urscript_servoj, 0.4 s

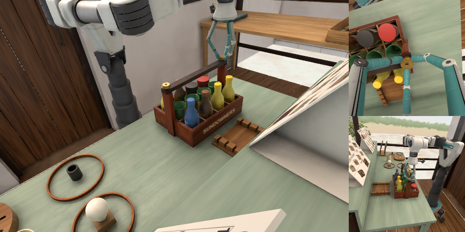R joints 90 12 -80 93 89 -99 56, 564 81 229, 0 0 -100, 90 43 0, 20, tips 0 -16 198, 15 8 199, -14 8 199. Torso joints 396. Base. Camera 819 -732 566, -44 67 -60, 87 48 -9
servoj([1.5704, 0.2017, -1.4038, 1.6204, 1.5575, -1.7365, 0.9745])
rq_move(226)
set_thumb([0.000, -0.016, 0.198])
set_index([0.015, 0.008, 0.199])
set_middle([-0.014, 0.008, 0.199])
set_torso([0.396])
set_base([0.000, 0.000, 0.0000])

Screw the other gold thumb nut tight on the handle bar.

servoj([1.5714, 0.2014, -1.4035, 1.6168, 1.5576, -1.7359, 1.0380])
rq_move(224)
set_thumb([0.000, 0.009, 0.189])
set_index([-0.019, -0.007, 0.183])
set_middle([0.017, -0.011, 0.182])
